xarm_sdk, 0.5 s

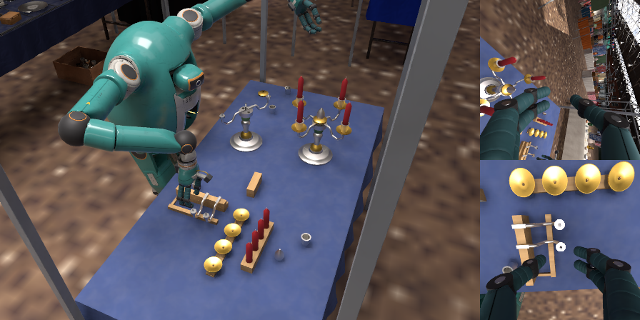R 341 -388 895, 1 0 -100, -1 -100 0, 42, tips 0 -30 146, 12 29 147, -12 29 147. L 558 234 1276, 75 -52 -42, 20 -43 88, 30, tips 0 24 145, 12 -23 147, -12 -23 146. Base. Camera 872 -1184 1883, -31 69 -66, 92 39 -2
right.set_servo_cartesian([341.4, -388.3, 895.4, 179.8, -0.4, -0.4])
right.set_gripper_position(283)
right.move_thumb(0.0, -30.1, 145.7)
right.move_index(11.5, 28.8, 146.9)
right.move_middle(-11.5, 29.0, 146.7)
left.set_servo_cartesian([557.9, 233.7, 1275.9, 115.4, -12.8, 49.4])
left.set_gripper_position(202)
left.move_thumb(0.0, 24.1, 145.3)
left.move_index(11.5, -22.9, 146.7)
left.move_middle(-11.5, -23.1, 146.1)
base.move(0.0, 0.0, 0.0)

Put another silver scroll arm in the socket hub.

right.set_servo_cartesian([339.4, -388.0, 872.6, 179.9, -0.6, -0.3])
right.set_gripper_position(282)
right.move_thumb(0.0, -30.2, 145.6)
right.move_index(11.5, 29.5, 146.8)
right.move_middle(-11.5, 29.1, 146.6)
left.set_servo_cartesian([557.9, 233.7, 1276.1, 115.4, -12.8, 49.4])
left.set_gripper_position(206)
left.move_thumb(0.0, 24.4, 145.3)
left.move_index(11.5, -23.3, 146.1)
left.move_middle(-11.5, -23.3, 146.2)
base.move(0.0, 0.1, 0.0)
